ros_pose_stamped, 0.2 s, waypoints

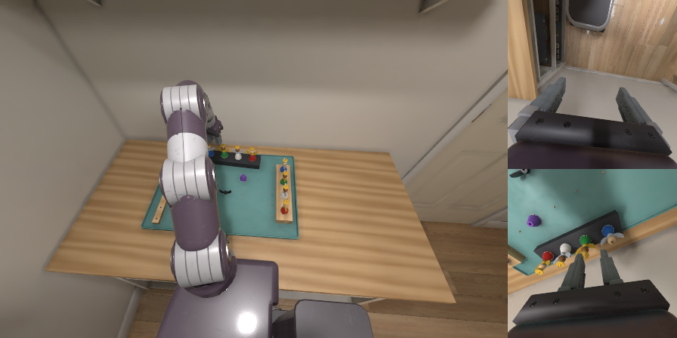R 161 -718 958, -7 -20 -98, 95 -31 0, 31. L 404 88 1075, 0 0 -100, 0 100 0, 94. Base. Head -86 52. Camera -54 -77 1596, 4 -61 -79, -100 -7 0
right_pose: {position: {x: 0.1609, y: -0.7176, z: 0.9584}, orientation: {x: 0.804, y: 0.586, z: -0.087, w: 0.062}}
right_gripper: {position: 0.0306}
left_pose: {position: {x: 0.4036, y: 0.0879, z: 1.0746}, orientation: {x: 0.000, y: -1.000, z: -0.001, w: 0.001}}
left_gripper: {position: 0.0940}
base: {forward: 0.0000, left: 0.0000, turn_left: 0.000}
head: {pan: -1.499, tilt: 0.909}

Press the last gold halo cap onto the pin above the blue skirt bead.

right_pose: {position: {x: 0.2174, y: -0.6824, z: 0.9466}, orientation: {x: 0.807, y: 0.580, z: -0.086, w: 0.062}}
left_pose: {position: {x: 0.4032, y: 0.0876, z: 1.0747}, orientation: {x: 0.000, y: -1.000, z: 0.000, w: 0.000}}
base: {forward: 0.0000, left: 0.0001, turn_left: 0.000}
head: {pan: -1.497, tilt: 0.909}
